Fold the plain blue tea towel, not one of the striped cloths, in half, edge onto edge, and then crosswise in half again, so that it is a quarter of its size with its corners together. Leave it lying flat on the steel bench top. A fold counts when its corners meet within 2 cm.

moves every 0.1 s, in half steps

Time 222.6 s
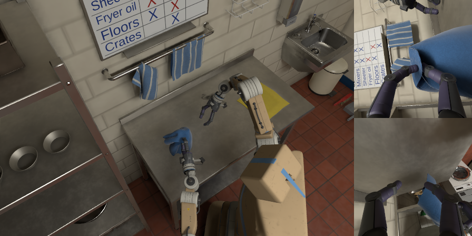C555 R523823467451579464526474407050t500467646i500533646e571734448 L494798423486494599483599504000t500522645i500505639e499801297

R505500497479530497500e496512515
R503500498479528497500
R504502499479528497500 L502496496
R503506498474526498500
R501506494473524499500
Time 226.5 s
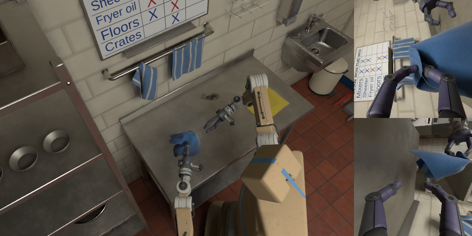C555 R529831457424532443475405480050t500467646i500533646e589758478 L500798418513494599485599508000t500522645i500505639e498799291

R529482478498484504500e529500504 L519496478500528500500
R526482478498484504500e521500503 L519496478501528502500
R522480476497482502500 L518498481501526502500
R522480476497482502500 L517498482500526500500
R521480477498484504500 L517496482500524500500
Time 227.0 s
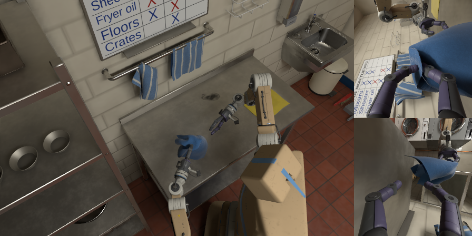C555 R536827451433529432480404480050t500467646i500533646e593757478 L505798413536494593487598512000t500522645i500505638e498799291

R513486484499490503500 L513496487500516500500
hold
hold
hold
hold
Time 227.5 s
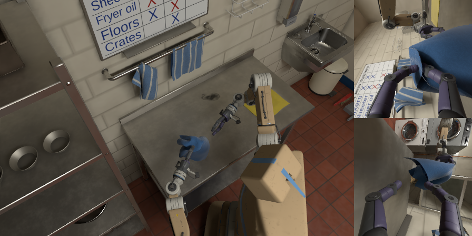C555 R537825450436528429482404479050t500467646i500533646e593756477 L506798411543494590488599512000t500522645i500505638e498799292

Rt500506500i500508500
Rt500515501i500528500
Rt500515501i500524501
Rt500516499i500519500
Rt500514498i500514500
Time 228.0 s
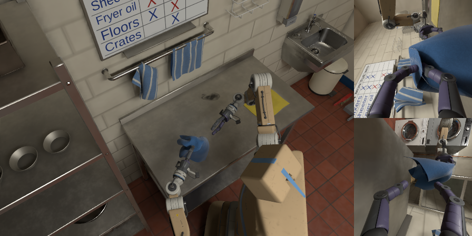C555 R537825450436528429482404479058t500483647i500557648e593756477 L506798411543494590488599512000t500522645i500505638e498799292

Ri500512499
Ri500512499
Ri500510498
hold
hold
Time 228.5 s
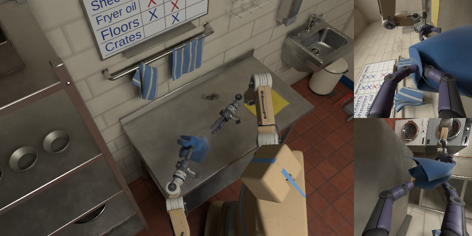C555 R537825450436528429482404479066t500493645i500575646e593756477 L506798411543494590488599512000t500522645i500505638e498799292

hold
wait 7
R502492496 L503494498
R502482496e498490501 L503484498e503500505
R503472498e497480502 L503470498e506494506
R503462498e495470503 L502460496e506482506
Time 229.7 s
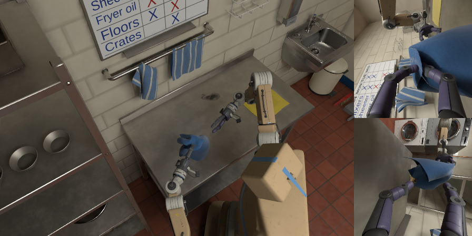C555 R537821450436528429482404479066t500493645i500576646e593753477 L506794412543494590488599512000t500522645i500505638e498798292

R502452496e496462501 L502452496e506474506
R501444497e498454497 L502444496e506468508
R501448497e499458498 L502450496e506466508
R503454498e499462503 L501454497e506466508
R503454498e499462503 L501456497e506464508
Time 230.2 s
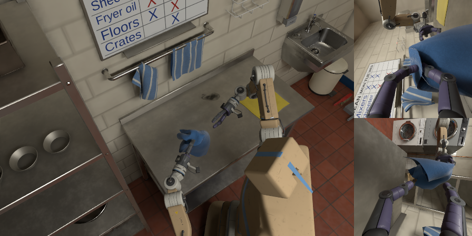C555 R537809450436528429482404479066t500493645i500576646e592742476 L506781411543494590488598512000t500522645i500505638e500790293

R501452497e499460503 L503452498e504462507
R501452497e498460501 L503452498e504462507
R502458496e499464503 L502456496e504464507
R503456498e499464503 L502456496e504462507
R503458498e499466503 L502458496e504464507
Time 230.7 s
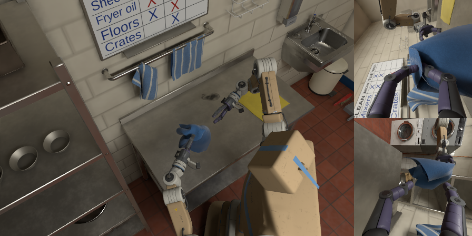C555 R537797450436528429482404479066t500493645i500576646e592730476 L506770411543494590488598512000t500522645i500505638e501780293

R502458496e499464503 L503458498e504466507
R502456496e499464503 L503456498e506464508
R502454496e498462504 L502456496e504462507
R502454496e497462502 L502456496e504460507
R502456496e497462502 L502454496e503462508
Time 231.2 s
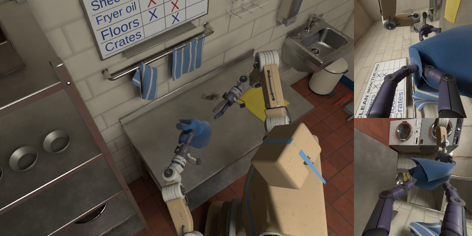C555 R537786450436527429482404479066t500493645i500576646e591719476 L506759411543494590488598512000t500522645i500505638e501770294

R502454496e498462501 L502454496e504462509
R503458498e499464503 L502458496e504464509
R503458498e498464504 L503458498e504464509
R501462497e494468506 L503462498e506466508
R501472497e493478507 L502474496e506476508
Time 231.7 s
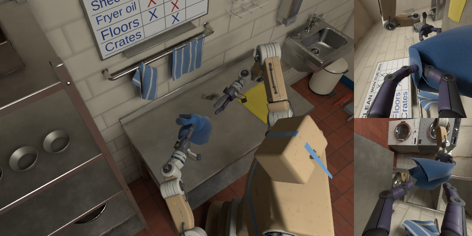C555 R537776450436528428482404479066t500493645i500576646e590709476 L506749412543494590488599512000t500522645i500505638e502761295

R502484496e493490504 L502484496
hold
hold
hold
hold
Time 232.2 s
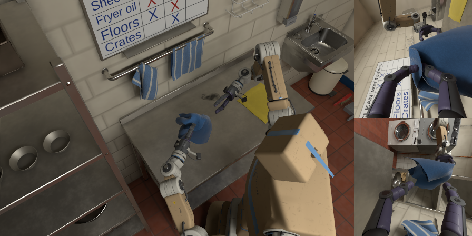C555 R537775450436528429482404479066t500493645i500576646e590707477 L506748412543494590488599512000t500522645i500505638e503760296

L502496496
hold
hold
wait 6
R509504492506500513500t500478501i500488501e513510508
R517512486513498527500t500476501i500486501e526518514
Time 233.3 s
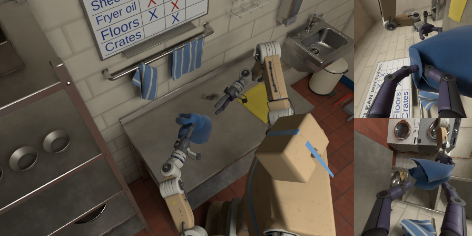C555 R538776449434526429488404476071t500482646i500569647e591708477 L506748412543494590488599512000t500522645i500505638e503760296

R521514484517496532500i500487500e533524517
R521514484517496532500i500489500e534526516
R521516484518496531500i500488500e534528516
R519516482519496533500i500488500e532532515
R518514483518496531500i500488500e522534514
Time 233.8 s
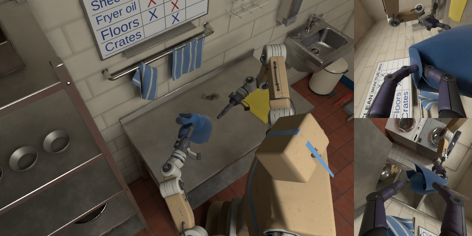C555 R543781445430517430517410461064t500469646i500550647e599715481 L506748412543494590488599512000t500522645i500505638e503760296

R519516482517496532500i500488500
R519516482517498532500i500488500
R518514483517498532500i500488500
R513512484518498531500t500501500i500497500
R511512483518498531500t500508498i500491499
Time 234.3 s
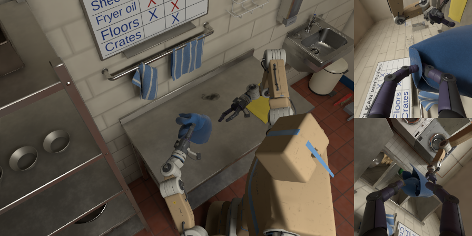C555 R546785442428507431543426448050t500470646i500536647e603725485 L506748412543494590488599512000t500522645i500505638e503760296

R502510482518498531500t500500499i500495500
R497508481518500531500t500498500i500495500
R490508481518502531500
R486506478518502531500
R484506479518502531500
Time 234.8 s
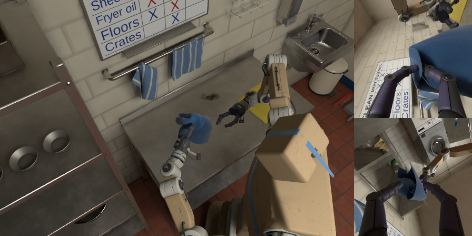C555 R544788437427497432560450438044t500470646i500530646e607734486 L506748412543494590488599512000t500522645i500505638e503760296

R484504479518502531500
R484504479520502530500
R486506478520502530500
R484506479518502531500
R484504479518502531500
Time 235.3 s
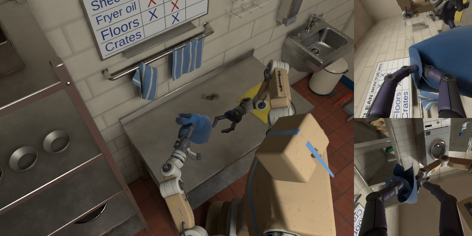C555 R539790432428487432569481430044t500470646i500530646e612745486 L506748412543494590488599512000t500522645i500505638e503760296

R484504479518502531500
R485506481519502528500
R491502487512502518500
hold
hold
